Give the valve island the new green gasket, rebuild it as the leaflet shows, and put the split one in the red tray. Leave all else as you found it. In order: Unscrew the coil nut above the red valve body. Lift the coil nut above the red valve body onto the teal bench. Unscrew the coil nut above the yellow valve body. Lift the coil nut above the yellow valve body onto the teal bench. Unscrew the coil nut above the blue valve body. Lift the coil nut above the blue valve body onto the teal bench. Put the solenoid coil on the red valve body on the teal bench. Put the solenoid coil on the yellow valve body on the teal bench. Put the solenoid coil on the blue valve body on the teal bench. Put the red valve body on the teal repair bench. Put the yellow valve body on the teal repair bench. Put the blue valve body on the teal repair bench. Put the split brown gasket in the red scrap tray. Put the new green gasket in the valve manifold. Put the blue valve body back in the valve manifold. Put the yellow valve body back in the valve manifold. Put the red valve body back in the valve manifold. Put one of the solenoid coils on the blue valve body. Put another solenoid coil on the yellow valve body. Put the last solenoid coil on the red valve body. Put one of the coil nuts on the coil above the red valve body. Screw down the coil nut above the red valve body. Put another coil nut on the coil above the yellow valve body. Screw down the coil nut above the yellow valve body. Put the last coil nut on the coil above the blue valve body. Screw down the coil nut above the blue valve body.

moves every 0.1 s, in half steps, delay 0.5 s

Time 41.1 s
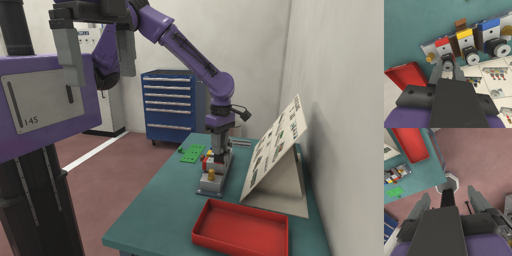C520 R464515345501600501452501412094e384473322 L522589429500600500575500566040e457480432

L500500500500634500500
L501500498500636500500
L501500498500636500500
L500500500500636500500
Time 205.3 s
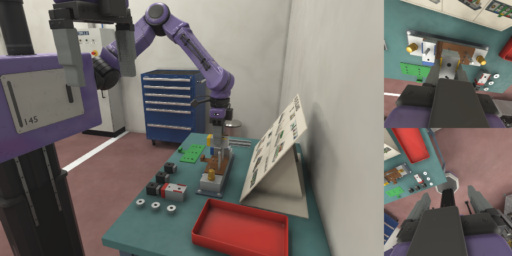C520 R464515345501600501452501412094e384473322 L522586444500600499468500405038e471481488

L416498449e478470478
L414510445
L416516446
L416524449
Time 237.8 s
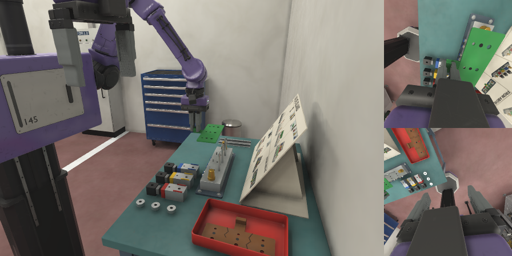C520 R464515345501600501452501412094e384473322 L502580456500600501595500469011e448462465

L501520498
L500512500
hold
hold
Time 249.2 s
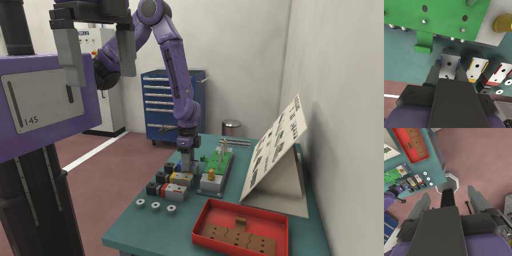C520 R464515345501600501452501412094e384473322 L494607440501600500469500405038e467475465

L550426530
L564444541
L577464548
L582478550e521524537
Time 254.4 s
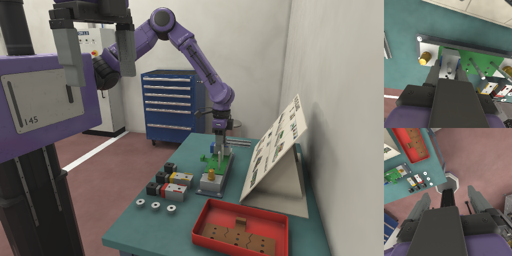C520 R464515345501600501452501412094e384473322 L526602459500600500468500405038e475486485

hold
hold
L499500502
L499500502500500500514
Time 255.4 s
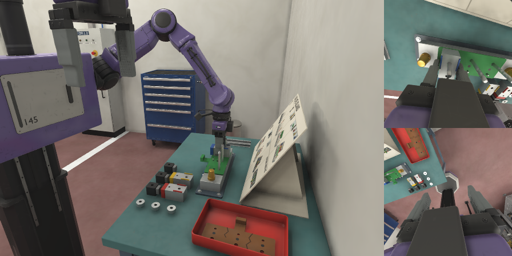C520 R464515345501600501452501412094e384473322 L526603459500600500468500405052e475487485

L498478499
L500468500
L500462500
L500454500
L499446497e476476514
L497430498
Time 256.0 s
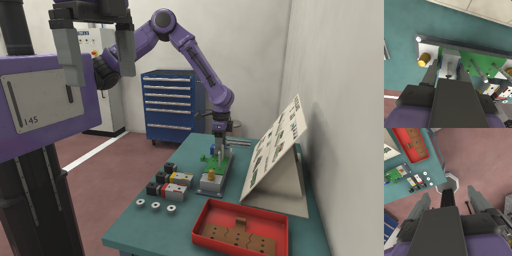C520 R464515345501600501452501412094e384473322 L526603459500600500468500405047e475486485

L492420493
L474424476
L452442455502498501507
L433470435
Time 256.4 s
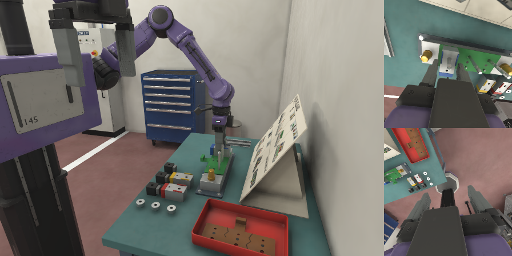C520 R464515345501600501452501412094e384473322 L526596459501600499468500405047e471482487

L425496426e477470464
L421512424499500502500
L421518424
L419520424
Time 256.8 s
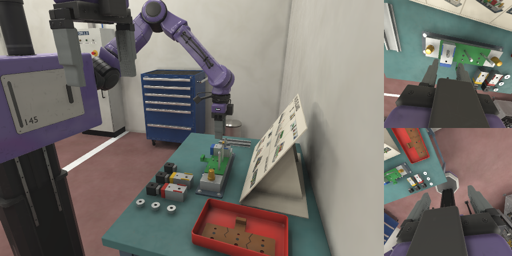C520 R464515345501600501452501412094e384473322 L524585457501600499468500405047e467477488

L418520426
L419522427
L424524427
L435540436
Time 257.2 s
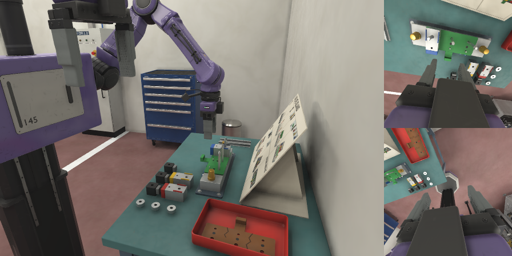C520 R464515345501600501452501412094e384473322 L511583444501600500468500405054e461471480

L446556449
L462570465
L476576477
L488574489
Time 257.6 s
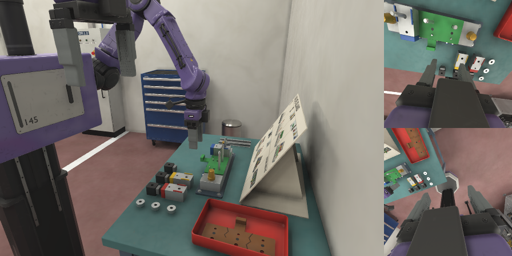C520 R464514345501600501452501412094e384473322 L499586434500600500468500405054e459468473

L495570497
L500562500
L502554501
L502546501
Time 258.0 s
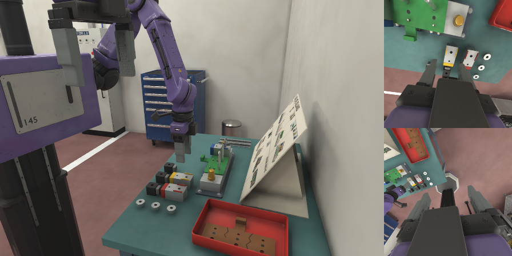C520 R464514345501600501452501412094e384473322 L490594425500600500469500405054e460470461

L500538500
L500530500
L499522502
hold
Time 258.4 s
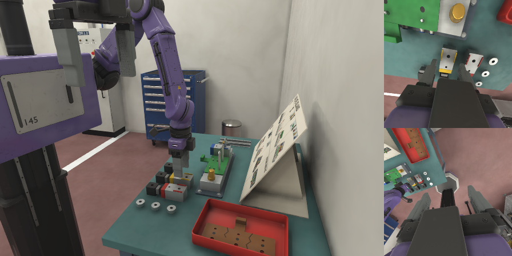C520 R464515345501600501452501412094e384473322 L488606423500600500468500405054e465476453

hold
hold
hold
L500500500500500500493
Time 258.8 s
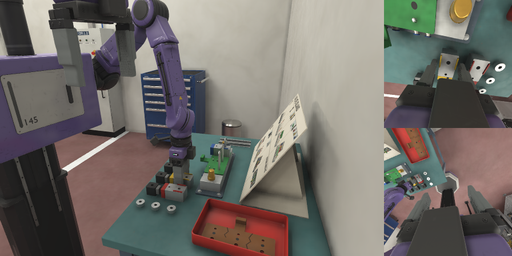C520 R464515345501600501452501412094e384473322 L488613423500600500468500405054e468481449

hold
hold
L500500500500500500493
hold
L498500499500500500493
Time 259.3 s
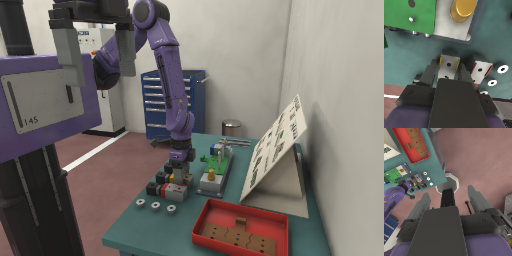C520 R464514345501600501452501412094e384473322 L488614423500600499468499405054e469482448

hold
hold
hold
L500500500500500500493
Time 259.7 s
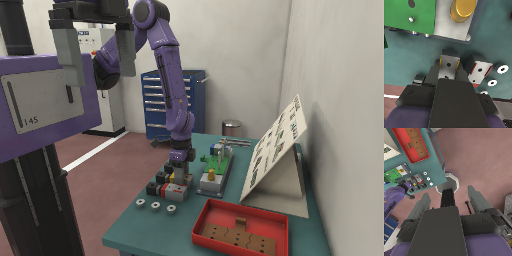C520 R464515345501600501452501412094e384473322 L488614423500600499468499405040e469482448

L500500500500500500504
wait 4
L500488500
L500476500e493484517
L500456500
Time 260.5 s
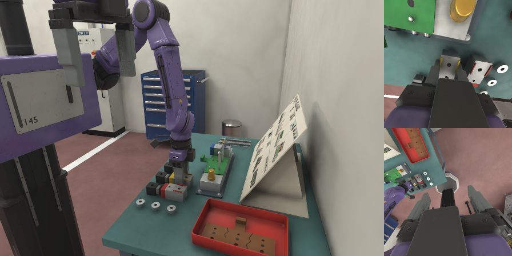C520 R464515345501600501452501412094e384473322 L488614423500600499468499405038e469482448

L499442502
L499422502
L497410501
L502402501
L505400503e457454565
L520404513
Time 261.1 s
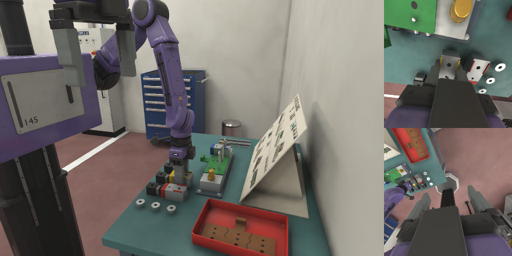C520 R464515345501600501452501412094e384473322 L488611423500600499468499405038e467480450

L535412524
L556430539
L571448545
L582468550
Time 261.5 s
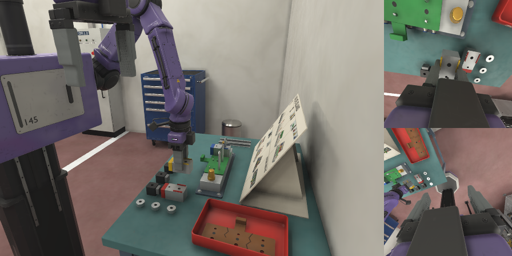C520 R464515345501600501452501412094e384473322 L488597423500600499468499405038e461471458

L584478550
L582486550
L578486549e525522533
L571490545
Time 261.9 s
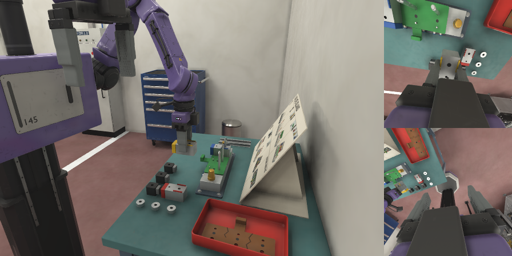C520 R464514345501600501452501412094e384473322 L493583427500600499468499405038e456466470

L563496540
L552508534
L540518527
L527526517
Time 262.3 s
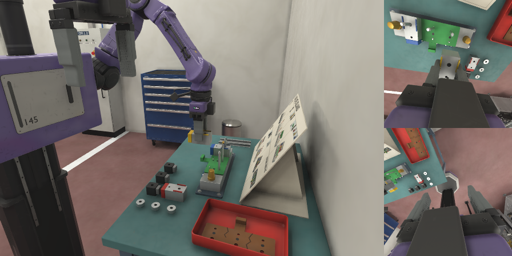C520 R464515345501600501452501412094e384473322 L507578435500600499468499405038e459468477

L514530508
L505526503
L500522500
hold
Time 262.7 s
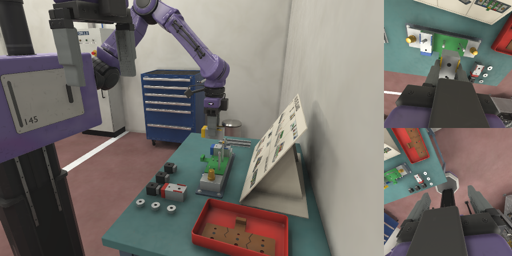C520 R464514345501600501452501412094e384473322 L519578442500600499468499405038e464473481

hold
hold
hold
L501502503
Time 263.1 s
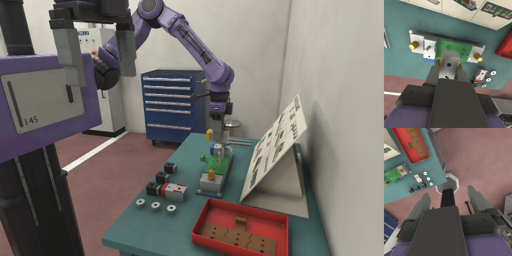C520 R464515345501600501452501412094e384473322 L521583444500600499468499405038e467476480

L503504504
L503506504
L501506503
L499506502
L497506501
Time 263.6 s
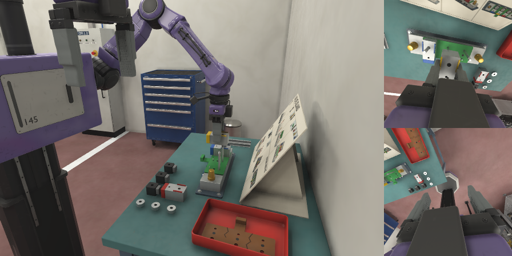C520 R464515345501600501452501412094e384473322 L521584444500600499468499405038e467476480

L497508501
hold
L500504500
hold
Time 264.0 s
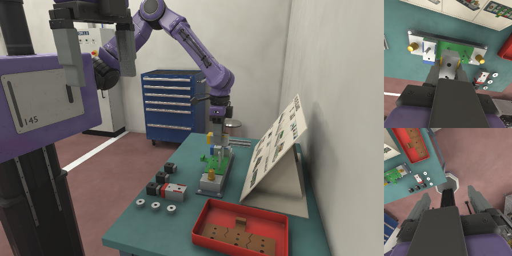C520 R464515345501600501452501412094e384473322 L522585444500600499468499405038e468476480

L500500500
hold
hold
L500504500
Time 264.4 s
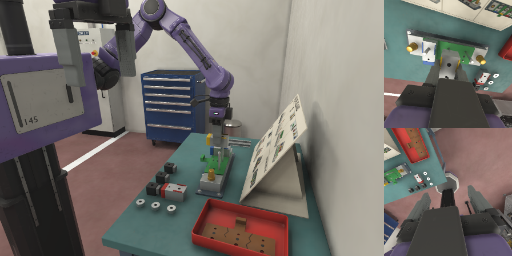C520 R464515345501600501452501412094e384473322 L522586444500600499468499405038e468477480

L500510500
L499520502
L499528502
L499532502
L500532500e515518497
L500532500
L500532500
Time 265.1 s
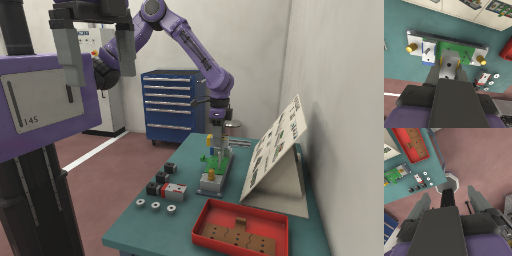C520 R464515345501600501452501412094e384473322 L522587444500600499468499405038e469477479

L499532502
L499532502
L499530502
L499524502
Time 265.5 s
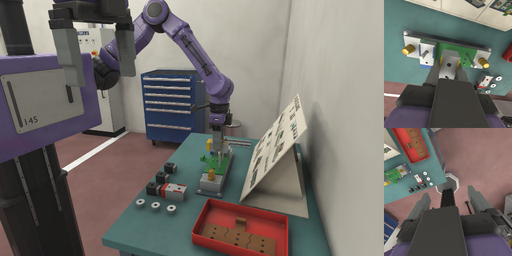C520 R464515345501600501452501412094e384473322 L522592444500600499468499405038e471480478

L499518502
L499514502
L499510502
L499510502
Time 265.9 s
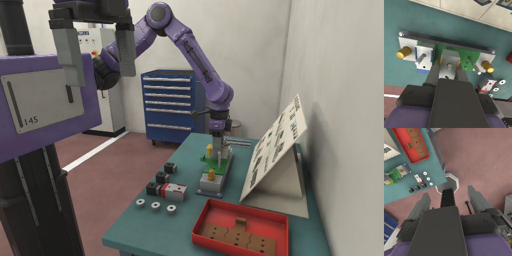C520 R464515345501600501452501412094e384473322 L522599444500600499468499405038e474483477

L500510500
L500510500
hold
hold
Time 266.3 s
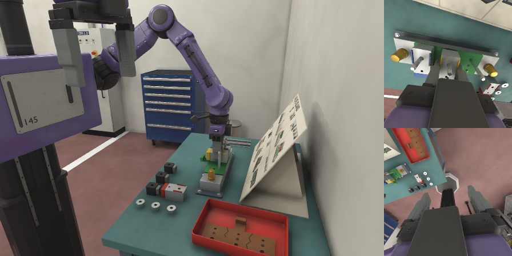C520 R464515345501600501452501412094e384473322 L522602444500600499468499405038e475485477

hold
hold
L500502500
L500500500500502500514
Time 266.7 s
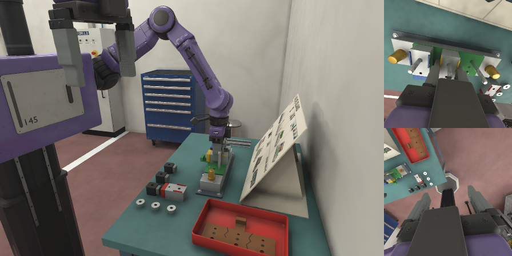C520 R464515345501600501452501412094e384473322 L522603444500600499468499405038e476486476

L500500500500502500509
hold
hold
hold
hold
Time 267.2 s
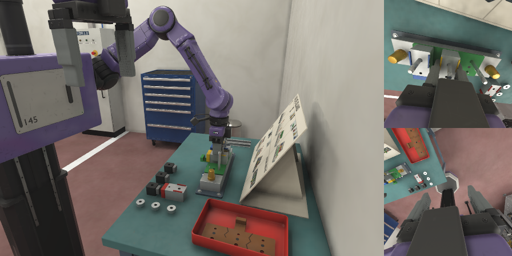C520 R464515345501600501452501412094e384473322 L522603444500600499468499405050e476486476

L499490502
L501480503
L502468501
L500460500
L498450499
L498440499
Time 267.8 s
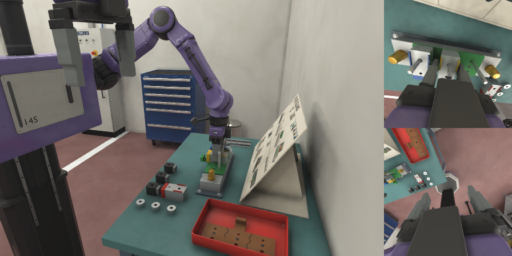C520 R464514345501600501452501412094e384473322 L522603444500600499467499405047e476485476

L497426496
L491416491e462462518
L472428473
L449448453502500501507
